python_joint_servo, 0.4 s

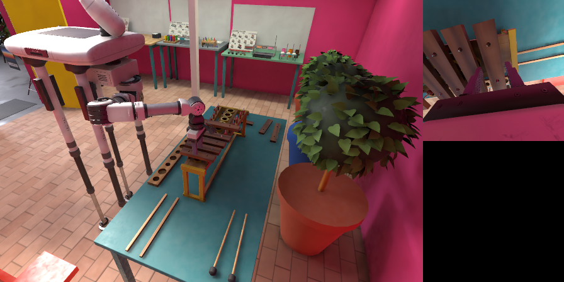R joints 74 106 -87 114 -74 86 40, 670 -114 285, 1 1 -100, 0 -100 -1, 49. Torso joints 660. Base. Camera 1027 -891 933, -28 77 -58, 93 36 1
arm.servo_j([1.287, 1.842, -1.512, 1.989, -1.300, 1.502, 0.704])
arm.gripper.move(0.049)
torso.move(0.660)
base.move(0.000, 0.000, 0.000)

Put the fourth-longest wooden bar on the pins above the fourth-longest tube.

arm.servo_j([1.289, 1.864, -1.477, 1.974, -1.264, 1.529, 0.694])
